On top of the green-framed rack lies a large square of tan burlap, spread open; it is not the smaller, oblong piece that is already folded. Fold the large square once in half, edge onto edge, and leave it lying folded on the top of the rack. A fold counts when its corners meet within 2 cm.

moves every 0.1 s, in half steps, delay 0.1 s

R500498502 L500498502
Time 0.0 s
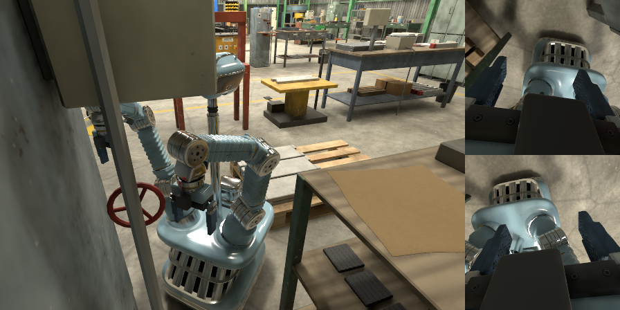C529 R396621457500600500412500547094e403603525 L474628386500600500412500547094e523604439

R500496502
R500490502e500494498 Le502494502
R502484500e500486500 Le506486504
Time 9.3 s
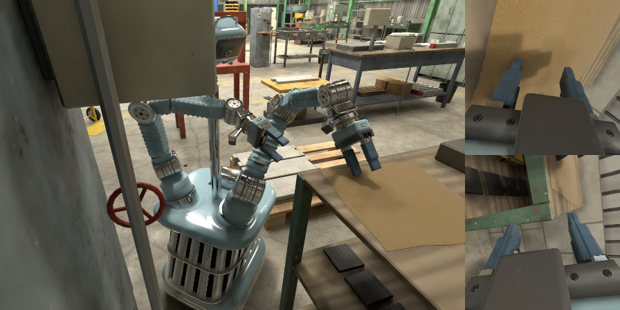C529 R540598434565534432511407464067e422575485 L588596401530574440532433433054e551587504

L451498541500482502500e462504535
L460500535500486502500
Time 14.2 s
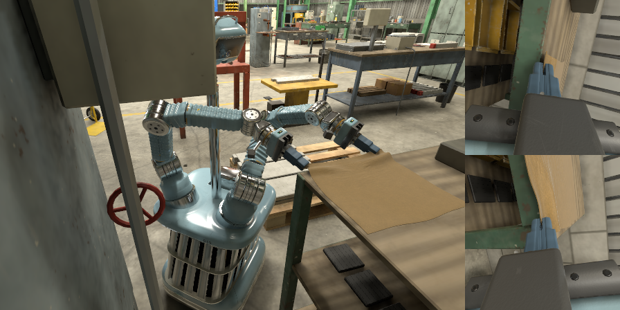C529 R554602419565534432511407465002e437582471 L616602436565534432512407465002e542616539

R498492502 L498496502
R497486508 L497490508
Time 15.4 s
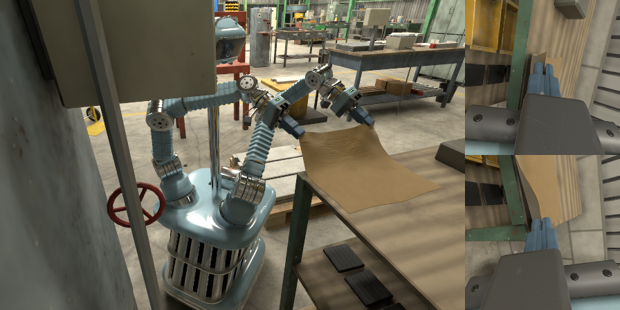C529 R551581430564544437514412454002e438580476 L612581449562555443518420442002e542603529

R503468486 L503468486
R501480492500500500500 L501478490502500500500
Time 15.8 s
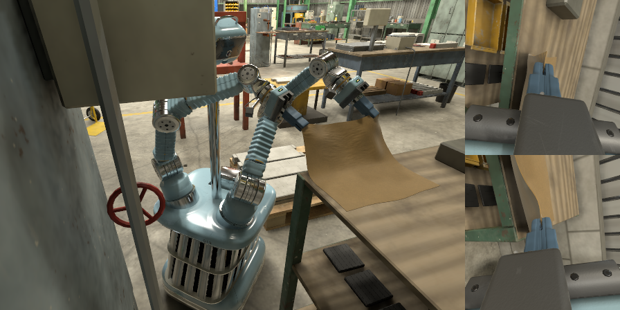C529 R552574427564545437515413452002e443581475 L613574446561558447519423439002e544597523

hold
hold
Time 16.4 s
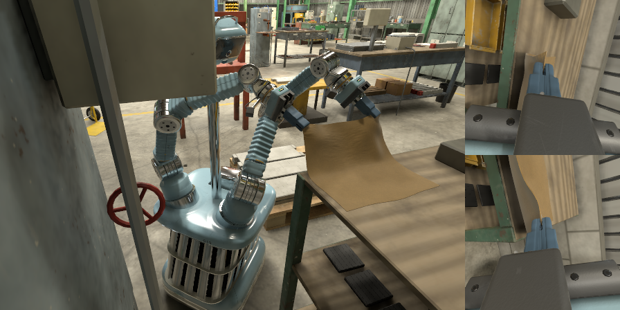C529 R553574425564545437515413452002e444582474 L614574444561558446519423439002e544596522

R519508429496500498500 L517510433490500497500
R522514418494500498500 L521514422486502495500
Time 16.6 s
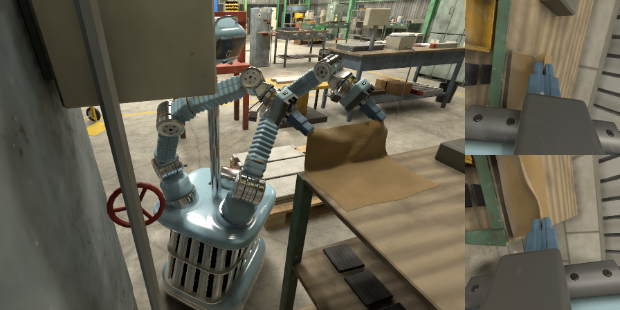C529 R555575418564544437515413453002e446584472 L615576438562556445519422441002e545595520

R524518414492500497500 L522518418481500493500
R524524412492500497500 L522524416482500495500e523498484
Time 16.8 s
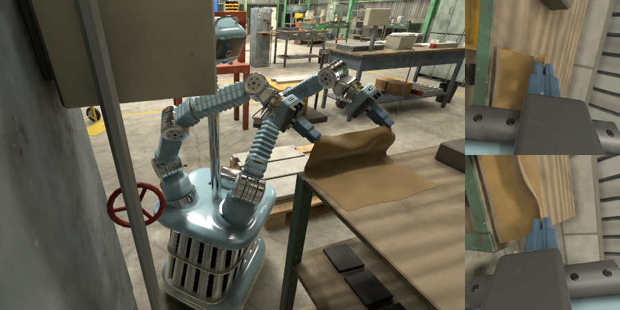C529 R557577410564543436514412455002e451587469 L618577429562552442517418445002e547594518

R522528414494500496500e544548463 L521532420486500495500e523496480
R522538416 L521542424492502497500
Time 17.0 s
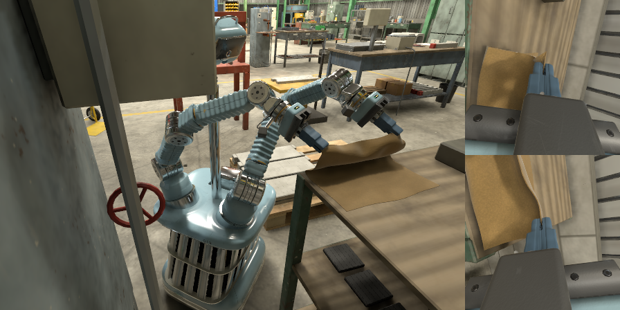C529 R560580401565541435514411457002e454590466 L620580421563548439516415450002e549594517

R519544421 L519550433
R516544439 L515550449498500500500
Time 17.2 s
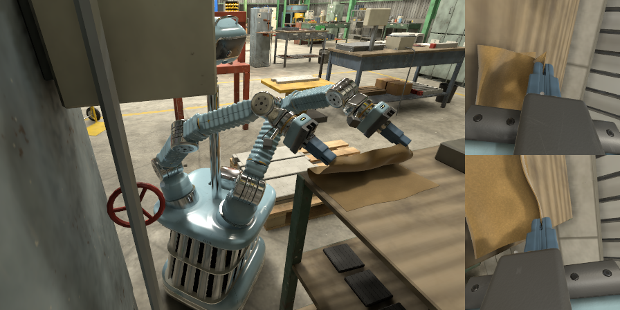C529 R562585392565540435513410458002e459596462 L623585413564546438515414451002e551593514

R513542457 L510548465
R508534473 L504536478
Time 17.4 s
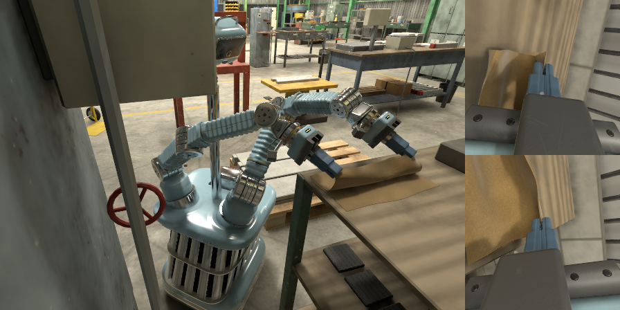C529 R564590386565540435513410458002e463600459 L624591408564546438515414452002e552592512

R503526484 L501526488
R500512494 L500512496
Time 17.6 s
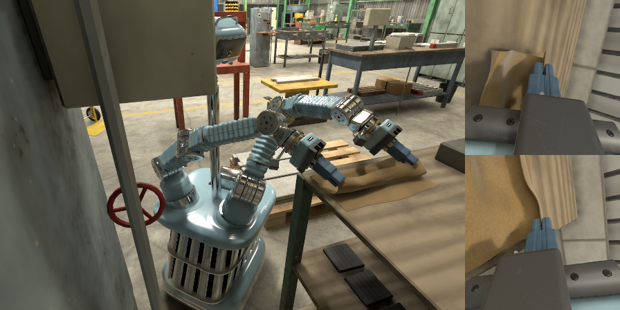C529 R565593383565540435513410458002e464603458 L625595406564546438515414452002e552591511

R498502498
hold
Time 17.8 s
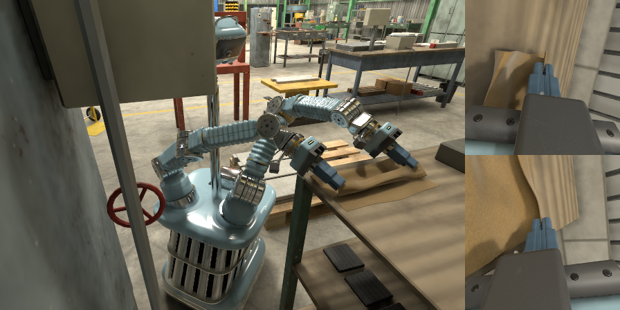C529 R565594382565540435513410458002e464603457 L625596405564546438515413452002e552591510

hold
hold
L498490504
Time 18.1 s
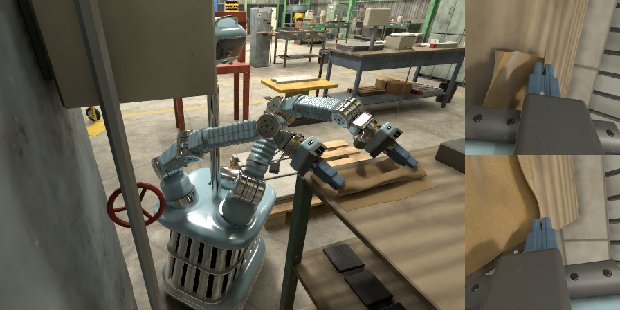C529 R565594382565540435513410458002e464603457 L625596405564546438515414452002e552591510

L496482506
L495480514
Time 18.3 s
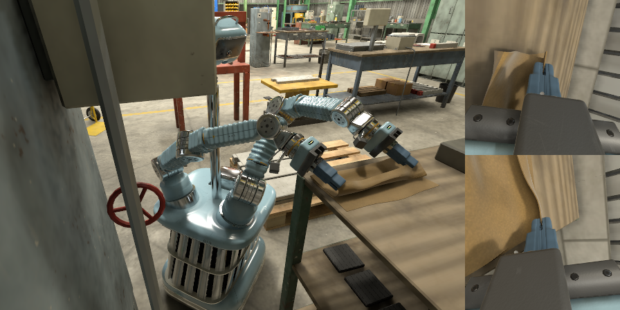C529 R565594382565540435513410458002e464603457 L625595406564546438515414452002e552591510

L494484522
L494496522
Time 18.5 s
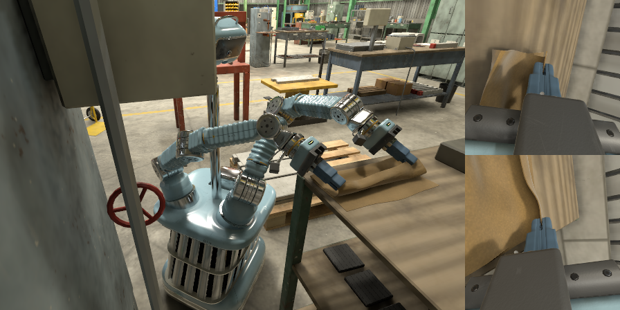C529 R565594382565540435513410458002e464603457 L624594407564546438515414452002e552591511

L493508515
L496512506
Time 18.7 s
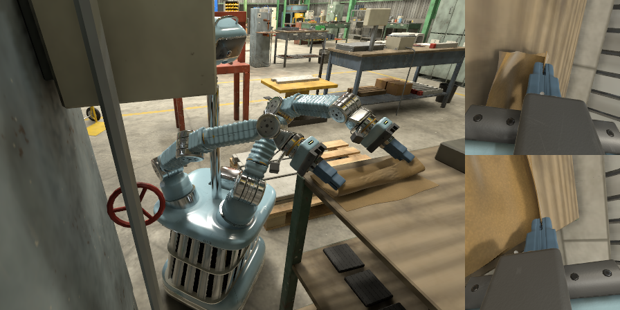C529 R565594382565540435513410458002e464603457 L624594409564546438515414452002e551592513

L498510504e505508508
hold
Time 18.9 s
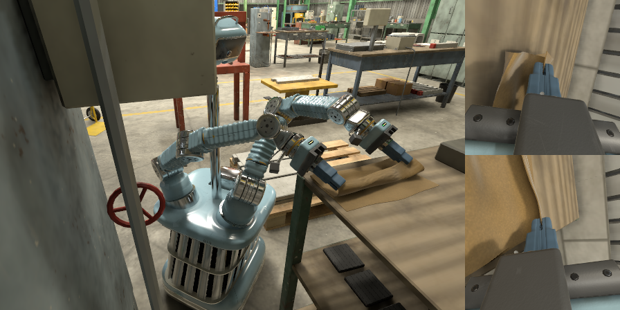C529 R565594382565540435513410458002e464603457 L624595410564546438515414452002e550592514

hold
hold
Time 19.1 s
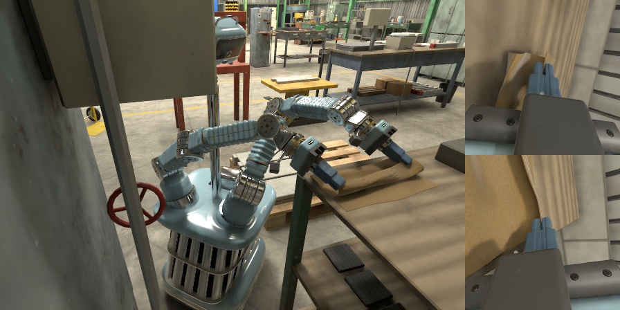C529 R565594382565540435513410458002e464603457 L624596410564546438515413452002e551593514

R495484510 L498484506
R493468521 L497468514
